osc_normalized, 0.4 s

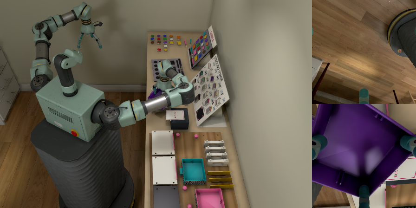R 497 -262 152, 0 0 -100, -12 -99 0, 110, tips 0 -63 146, 54 32 148, -54 32 148. L 561 329 308, 0 0 -100, 0 -100 0, 142, tips 0 82 147, 71 -41 147, -71 -41 147. Base. Camera -588 -769 1391, 60 31 -74, 48 -88 2

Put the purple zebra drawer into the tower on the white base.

[0.215, 0.274, -0.023, -0.004, 0.013, 0.758, -1.00, 0.000, 0.000, 0.000, 0.000, 0.000, 0.000, 0.000, 0.000, 0.000, 0.000, 0.002, 0.000, 0.000, 0.000, 0.000, -1.00, 0.000, 0.000, 0.000, 0.000, 0.000, 0.000, 0.000, 0.000, 0.000, 0.000, 0.000, 0.000]
